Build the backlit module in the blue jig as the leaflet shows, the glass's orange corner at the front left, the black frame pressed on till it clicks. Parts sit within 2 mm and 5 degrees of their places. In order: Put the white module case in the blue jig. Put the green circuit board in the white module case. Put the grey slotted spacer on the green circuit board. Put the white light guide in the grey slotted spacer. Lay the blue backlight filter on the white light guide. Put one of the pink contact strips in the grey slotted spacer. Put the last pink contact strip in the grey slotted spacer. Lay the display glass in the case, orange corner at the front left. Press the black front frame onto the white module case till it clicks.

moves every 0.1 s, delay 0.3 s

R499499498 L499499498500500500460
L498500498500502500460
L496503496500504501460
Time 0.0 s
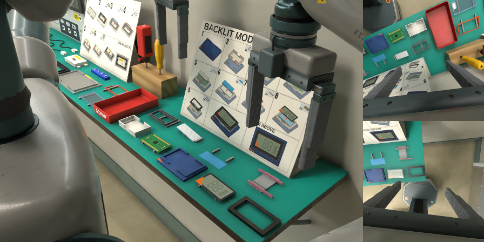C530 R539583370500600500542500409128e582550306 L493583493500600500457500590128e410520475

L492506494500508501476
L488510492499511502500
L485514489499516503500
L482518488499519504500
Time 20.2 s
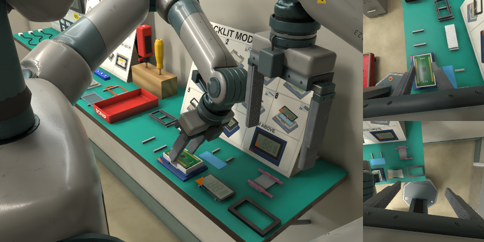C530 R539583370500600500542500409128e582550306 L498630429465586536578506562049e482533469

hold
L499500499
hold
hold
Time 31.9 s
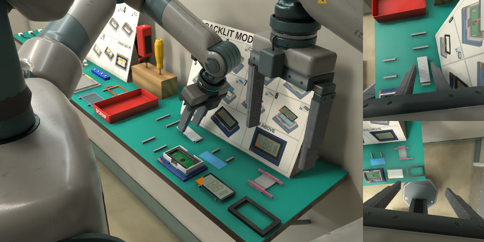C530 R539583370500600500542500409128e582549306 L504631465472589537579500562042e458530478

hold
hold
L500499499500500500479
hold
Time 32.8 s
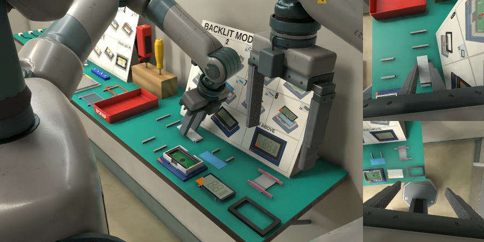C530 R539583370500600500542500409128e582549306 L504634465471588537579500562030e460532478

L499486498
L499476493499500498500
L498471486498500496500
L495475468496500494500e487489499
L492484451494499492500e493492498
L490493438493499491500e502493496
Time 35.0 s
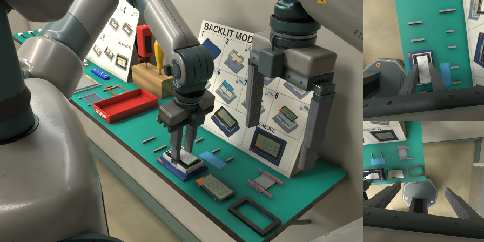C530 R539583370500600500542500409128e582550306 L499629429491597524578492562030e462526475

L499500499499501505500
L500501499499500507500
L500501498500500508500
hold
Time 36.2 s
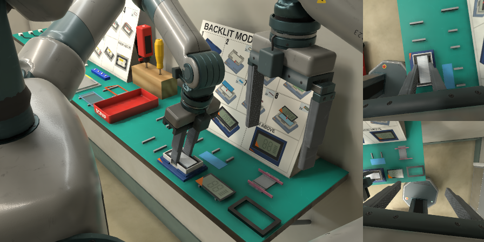C530 R539583370500600500542500409128e582549306 L498631429482596523578500563030e466527474

L499499499500500500508
hold
hold
L500495499
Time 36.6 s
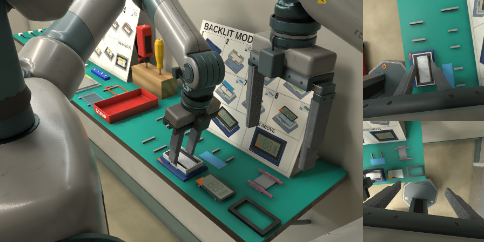C530 R539583370500600500542500409128e582549306 L498631429482596523578500563044e466527474

L501488499
L509483501501501501500
L521481503
L534485506502500501500e517494490
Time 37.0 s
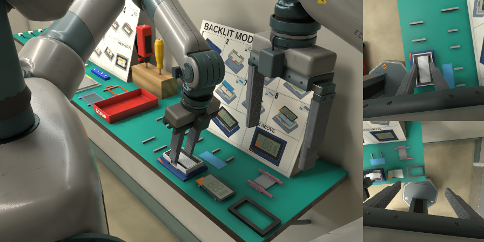C530 R539583370500600500542500409128e582549306 L498630429482596522578500563038e466527474

L543491507502500502500e525499489
L542499507502500502504
L535505506502500501500
L523506504
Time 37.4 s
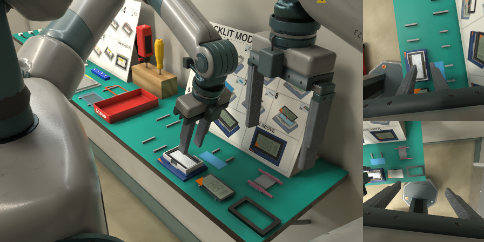C530 R539583370500600500542500409128e582549306 L506625431481595524578500562038e467523472

L511505501
L504501500
hold
L500499499
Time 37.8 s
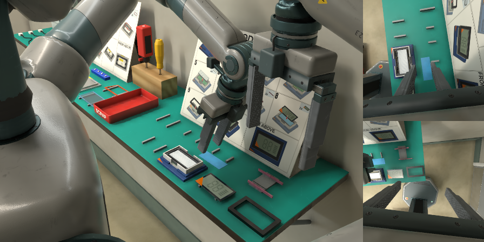C530 R539583370500600500542500409128e582549306 L517627433479594525578501563042e476524468

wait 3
L501505499
L503512499
L503518499
L502519499
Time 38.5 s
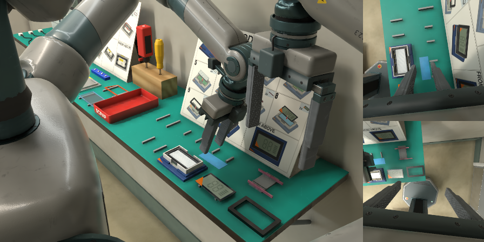C530 R539583370500600500542500409128e582549306 L518627433480595525578500563042e477524468

L500517499
L499513499e506512502
L499509499
L500506499
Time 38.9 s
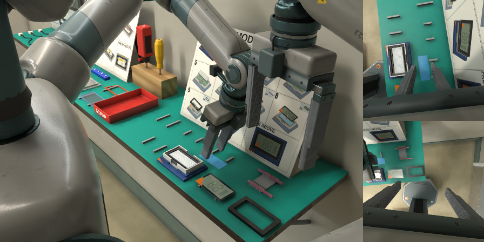C530 R539583370500600500542500409128e582549306 L519632433479594525578500563042e479527468

hold
hold
hold
L499500499500500500479
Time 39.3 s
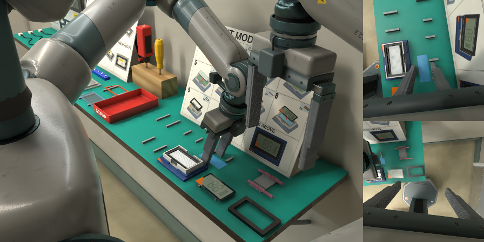C530 R539583370500600500542500409128e582549306 L519636433480595525578500563042e481530468

hold
hold
hold
hold
hold
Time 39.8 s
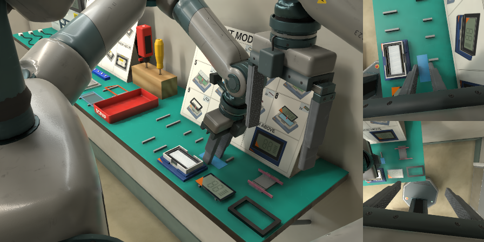C530 R539583370500600500542500409128e582550306 L519636433480595525578500562030e481530468

L499495499
L499488499
L498476499501500502500
L493468498503500504500
L478469494504499507500e498482492
L462475490506499509500e500485492
L453486487506500510500
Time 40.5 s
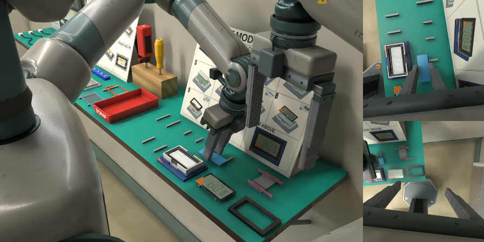C530 R539583370500600500542500409128e582550306 L518632433479594526578500562030e480528468

L454494488505500509500
L464502490504500508500e508503497
L475507493e509510499
L486507496501499504500e508510501
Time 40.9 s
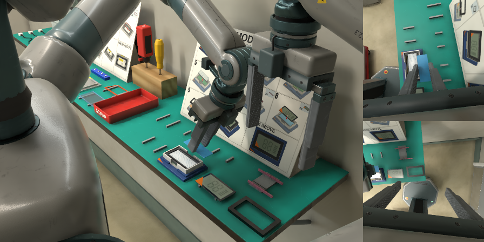C530 R539583370500600500542500409128e582549306 L505624430469590532578504563030e479521465

Le505506501
hold
hold
hold
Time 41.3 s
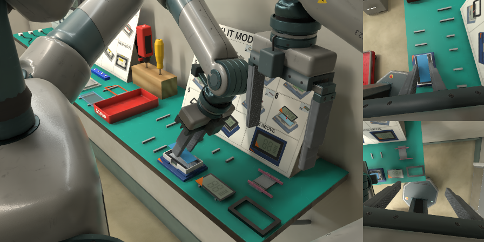C530 R539583370500600500542500409128e582550306 L499626428465587534577507563030e481523465

L500502499500501499500
L500505499
L500507499499501499500
L500507499
L501505498
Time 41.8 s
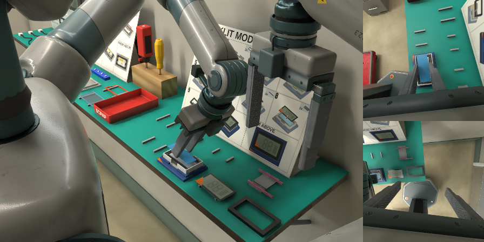C530 R539583370500600500542500409128e582549306 L498627428465587533577507563030e481524465

L502502498500500499500
L501501498500500496500
L500501499500501493500
L499502499499501491500
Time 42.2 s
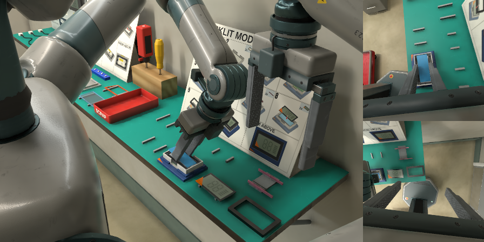C530 R539583370500600500542500409128e582549306 L499629428465588533577507563030e482525465

L498502499498501492500
L499501499498500494500
L499500499
L499499499499500499500
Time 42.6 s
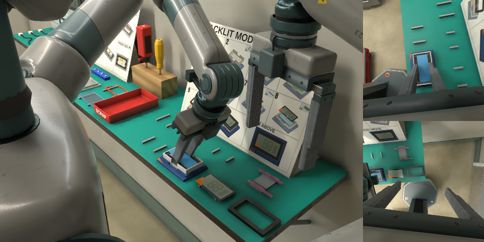C530 R539583370500600500542500409128e582549306 L499630428472590533578502562030e480524466

hold
hold
hold
L500499499500500500514
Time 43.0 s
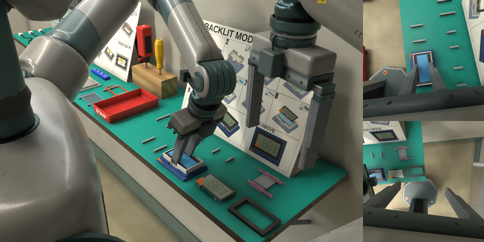C530 R539583370500600500542500409128e582549306 L499631428475592531578500562030e476525468

L500499499500500500508
hold
hold
L499495499
L499488499e495497500
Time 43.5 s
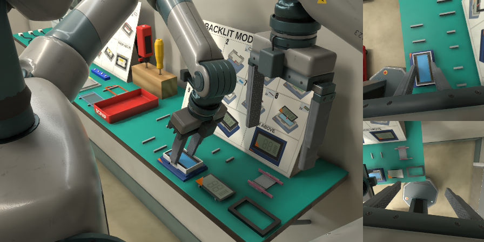C530 R539583370500600500542500409128e582549306 L499630428475592531578500562038e476525468

L500477498500500499500e488491501
L500466498498500498500e477485503
L500454498496500497500e466480504
L500444498495500496500e457477505
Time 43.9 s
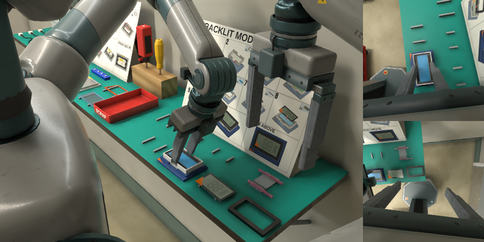C530 R539583370500600500542500409128e582549306 L499628428475592531578500562038e475524468

L494444504494500495532e446484510
L483453516494500495500e433499519
L472468530493500495500
L462484541493500495500
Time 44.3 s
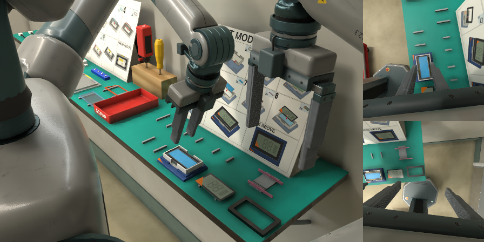C530 R539583370500600500542500409128e582550306 L499613428479594527579500562038e465518470

L458494546493500495500
L456499547494500495500
L457500547494500495500e416572517
L457500547494500496500
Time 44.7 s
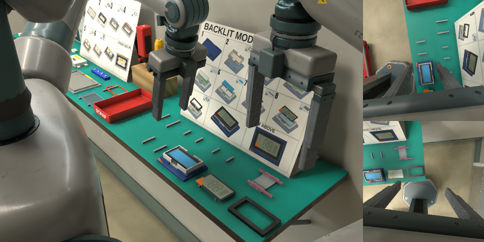C530 R539583370500600500542500409128e582550306 L490603438486597518579500562070e439521477

L457500548494499496500
L456500548495499496500
L462501541496500496500
L472501529497500498500
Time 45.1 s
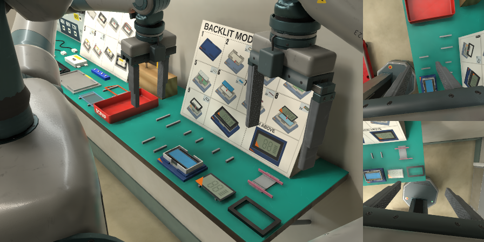C530 R539583370500600500542500409128e582550306 L476603454492599510579500562070e408544484

Re500501500 L481500519499500499500e482523493
L487499513499500500500e487508495
Re500500500 L488499511500500500500e485503494
L487499512499500499500e485503494
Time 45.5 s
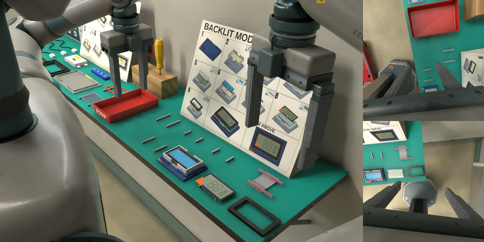C530 R538583370500600500542500409128e582550306 L464603467498600503579500562070e390569482

L487499512e485504494
L486498514499499499500e484503494
R500499499500500500460 L485498515499499498500e482504491
R500501501500502500460 L488498512
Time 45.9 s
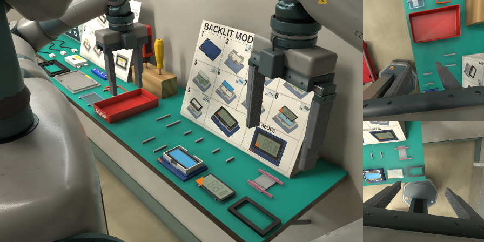C530 R539583370500600500542500409128e582550306 L460603471498600502579500562070e386572479

R501504504500505501460e499497501 L493498507499500499500
R502509509500509502460e499492498 L497499502
R505512513499513503460e498487497
R506516518499517503500e497483497
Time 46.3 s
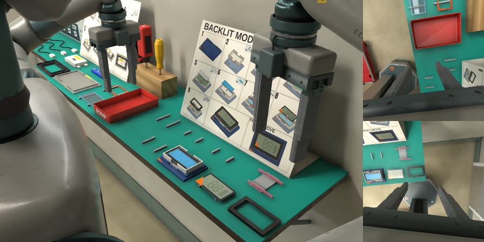C530 R539583371500600500541500409088e582549306 L456603476500600500578500562070e380573477

R506519522499520504500e495480499
R506521524500522504500e496488503
R507522525501523505500e498499506
R508523526501523505500
